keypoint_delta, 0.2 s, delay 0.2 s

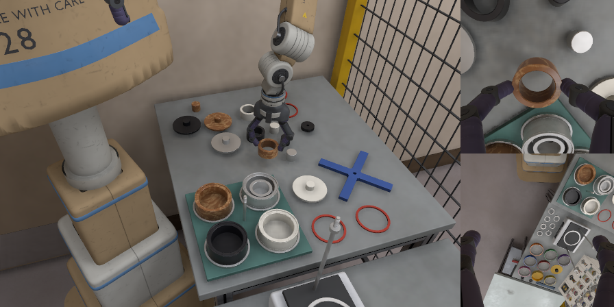R -179 155 342, 0 100 0, 78 0 63, 126, tips 0 -74 146, 0 74 147. L 102 665 737, 0 100 0, 95 0 -31, 51, tips 0 34 146, 0 -34 147. Base. Camera 740, -1 69 72, 100 1 0

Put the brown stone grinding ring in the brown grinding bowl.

R500500500500500501500500501 L478460478488499507514499491t500490498i500514498 B500500500
